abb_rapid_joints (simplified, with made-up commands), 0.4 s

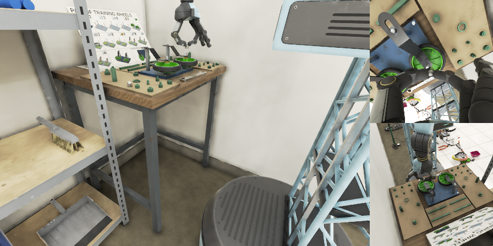R joints 3 36 -28 113 22 37 84, 594 -263 924, -4 -4 -100, -62 -78 5, 8, tips 0 -18 158, 30 106 170, 0 13 160, -30 107 171. Torso joints 524. Base. Camera 149 586 1012, 40 -78 -49, -88 -48 3
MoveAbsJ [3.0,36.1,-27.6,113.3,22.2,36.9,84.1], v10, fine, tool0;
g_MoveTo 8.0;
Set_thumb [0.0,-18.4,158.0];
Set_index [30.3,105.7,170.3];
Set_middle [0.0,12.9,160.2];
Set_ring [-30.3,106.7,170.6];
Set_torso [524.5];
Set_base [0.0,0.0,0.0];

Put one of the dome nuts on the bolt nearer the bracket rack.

MoveAbsJ [0.7,37.5,-29.5,113.0,25.1,37.3,92.1], v40, fine, tool0;
g_MoveTo 0.0;
Set_thumb [0.0,-16.1,157.0];
Set_index [30.3,105.8,170.2];
Set_middle [0.0,9.2,158.4];
Set_ring [-30.3,106.6,170.7];
